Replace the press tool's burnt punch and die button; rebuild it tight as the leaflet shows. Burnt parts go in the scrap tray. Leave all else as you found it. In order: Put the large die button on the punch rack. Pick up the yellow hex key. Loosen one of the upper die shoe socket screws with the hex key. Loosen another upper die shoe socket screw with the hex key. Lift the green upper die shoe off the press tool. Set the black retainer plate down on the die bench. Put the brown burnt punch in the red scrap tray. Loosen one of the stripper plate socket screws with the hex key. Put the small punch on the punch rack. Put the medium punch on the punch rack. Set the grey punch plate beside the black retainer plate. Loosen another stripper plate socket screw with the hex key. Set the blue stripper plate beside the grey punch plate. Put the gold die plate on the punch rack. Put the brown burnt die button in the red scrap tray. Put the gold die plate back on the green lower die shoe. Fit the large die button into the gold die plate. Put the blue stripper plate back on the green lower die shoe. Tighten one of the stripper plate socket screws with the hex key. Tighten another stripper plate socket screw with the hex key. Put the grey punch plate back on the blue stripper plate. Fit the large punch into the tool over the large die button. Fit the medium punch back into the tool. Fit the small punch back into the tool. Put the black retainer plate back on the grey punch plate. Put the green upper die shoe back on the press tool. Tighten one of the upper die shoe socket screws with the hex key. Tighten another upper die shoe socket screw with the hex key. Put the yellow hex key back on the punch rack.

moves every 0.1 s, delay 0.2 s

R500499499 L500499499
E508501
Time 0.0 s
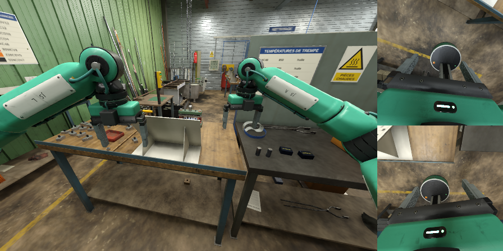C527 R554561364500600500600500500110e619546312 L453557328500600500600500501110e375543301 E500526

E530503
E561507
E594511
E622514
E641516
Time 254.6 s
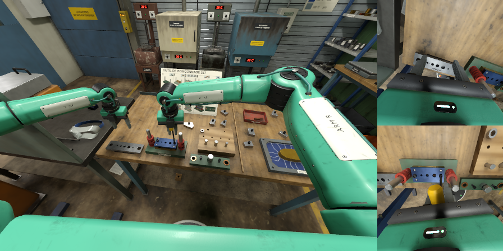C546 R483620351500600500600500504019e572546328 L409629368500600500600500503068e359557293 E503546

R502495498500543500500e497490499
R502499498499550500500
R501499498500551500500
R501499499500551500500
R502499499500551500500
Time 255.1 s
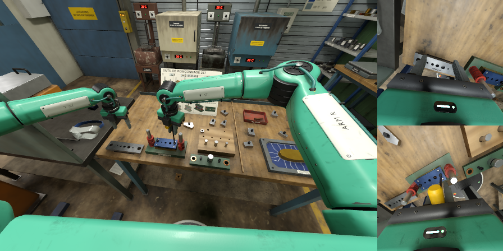C546 R484618351500600500585500448019e572542328 L409629368500600500600500503068e359557292 E503546

R502499498499551500500e496493499
R501499498500552500500
R501499499500551499500
R501499498500551500500
R501499499500552500500
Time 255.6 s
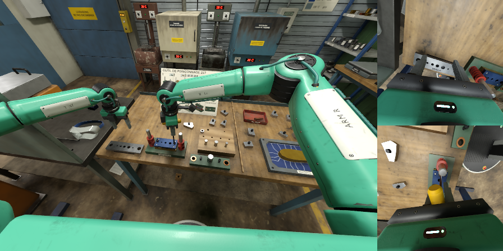C546 R484618351500600500507500400019e570538327 L409629368500600500600500503068e359557292 E503546

R502499499500552500500e494491498
R501499499500551500500
R501499498500551500500
R501499498499551499500
R501500498499551499500e491489497
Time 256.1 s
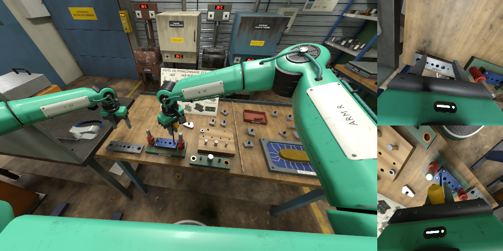C546 R484618351500600501423500436019e569532326 L409629368500600499600500503068e359557292 E503546

R501499499500552500500
R501499499500552500500
R501499499500551499500
R501499499500551499500
R501499499500551500500
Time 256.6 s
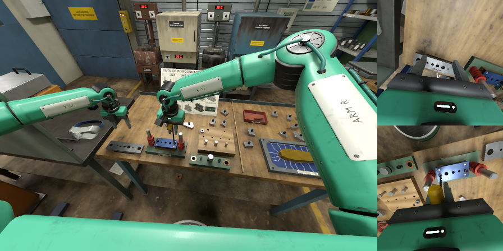C546 R484618351500600500403500526019e565526324 L409629368500600500600500503068e359557292 E503546

R501499498500548500500
R501499498500531500500
hold
hold
R501499499500500500500
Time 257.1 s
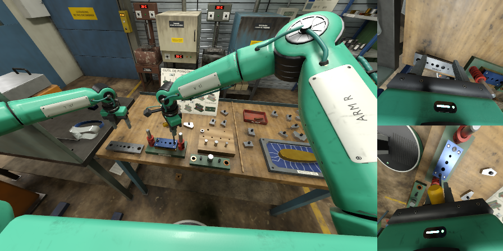C546 R484618351500600500454500589019e561520321 L409629368500600500600500503068e359557292 E503546

hold
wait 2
R501503499
R502506498
R502505498
hold
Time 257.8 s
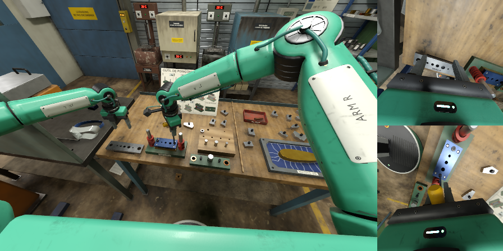C546 R484619351500600500455500589019e561520322 L409629368500600500600500503068e359557292 E503546

hold
R501501499500479500500
R501501499500457500500
R501501500500448500500e506517506
R500501500500447501500
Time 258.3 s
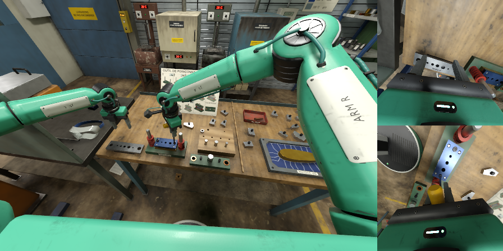C546 R484620351500600500445500584019e562522322 L409629368500600500600500503068e359557293 E503546

R500501500501446501500
R500501500501446501500
R500501500501447501500
R500501500501447501500e503513504
R500500500501446501500
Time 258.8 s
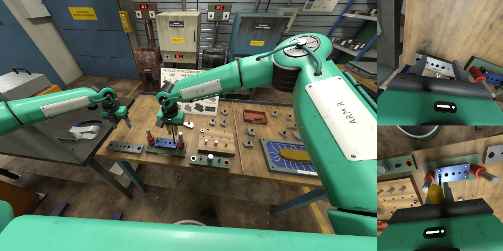C546 R484620351500600500400500502019e566529325 L409629368500600500600500503068e359557292 E503546

R500500500501447501500
R500500501501447501500
R500500501501447502500
R500500501501446502500
R500500500501446502500e504510502
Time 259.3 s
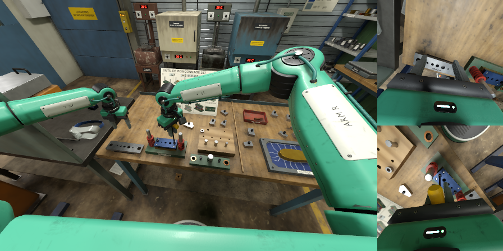C546 R484620351501600500442501419019e568535327 L409629368500600500600500503068e359557292 E503546

R500500500501447502500
R500500500500447502500
R500500500500446502500
R500500499500446502500e503508501
R500500499501447501500
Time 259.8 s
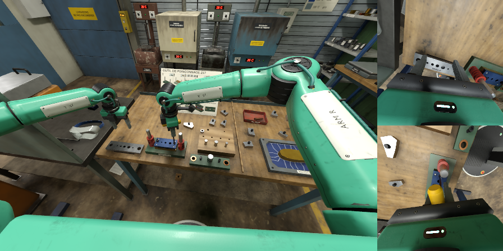C546 R484620351501600500534500406019e570540328 L409629368500600500600500503068e358557292 E503546

R500500499501447501500
R500500499500446501500
R501500499500450501500
R501500499500469500500
R501500499500488500500
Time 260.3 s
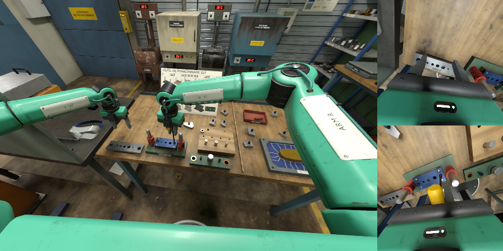C546 R483620351500600500597500477019e571544328 L409629368500600500600500503068e359557292 E503546

hold
hold
R501494499501506500500
R501490499501514500500
R501490499500529500500
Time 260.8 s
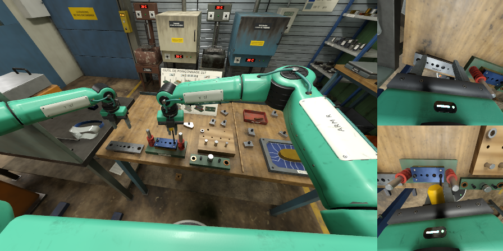C546 R483620351500600500600500504019e572546328 L409629368500600500600500503068e359557292 E503546

R502496498500543500500e497492499
R502499498500550500500e497492499
R501499498500551500500
R501499498500551500500
R502499498500551500500
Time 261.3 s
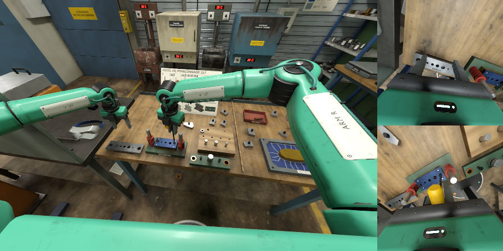C546 R484618351500600500585500448019e571541328 L409629368500600500600500503068e359557292 E503546

R502499498500551500500e496493499
R502499499500551500500
R501499499500551500500
R501499499499551500500e495491498
R501499499500552500500
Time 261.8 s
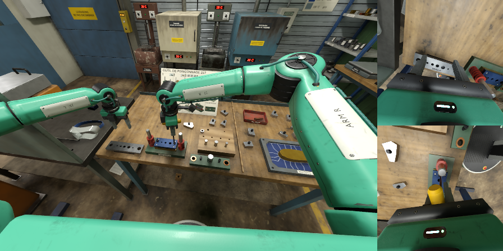C546 R484618351500600501507501400019e570537327 L409629368500600500600500503068e359557292 E503546

R501499499500552500500
R501499498500551500500
R501499498500551500500
R501499498500551499500
R501499499500551499500e491490497
